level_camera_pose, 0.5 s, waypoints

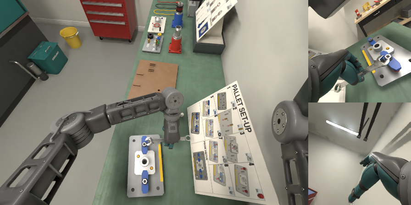R 199 -95 359, -13 37 92, 5 -92 38, 96, tips 15 -12 123, 21 106 124, 4 106 125, -13 107 122. L 60 615 154, -1 100 -2, -9 2 100, 12, tips 15 -32 124, 23 -59 126, 7 -60 125, -10 -43 56. Base. Head 6 60. Camera 1597, 0 87 50, 100 0 0
R550476340487537592505408538096t500500500i500500500m500500500r500500500 L515654288499600498491502600012t500500500i500500500m500500500r500500500 B500500500 E500500

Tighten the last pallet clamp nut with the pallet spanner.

L514649291500600498470502596000t503475490i499513495m499509495 B501500500
